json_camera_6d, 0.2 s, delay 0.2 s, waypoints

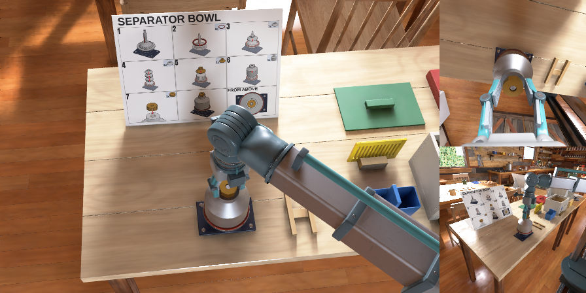R 18 86 1074, -2 50 86, 95 -27 18, 46. Camera 1942, 2 -50 -86
{"arm": {"position": [0.018, 0.086, 1.074], "rotation": [-0.323, -0.822, 0.468, 0.946, -0.268, 0.181], "gripper": 0.046}}

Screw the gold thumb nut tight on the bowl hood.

{"arm": {"position": [0.017, 0.087, 1.073], "rotation": [-0.316, -0.824, 0.471, 0.948, -0.260, 0.181], "gripper": 0.006}}
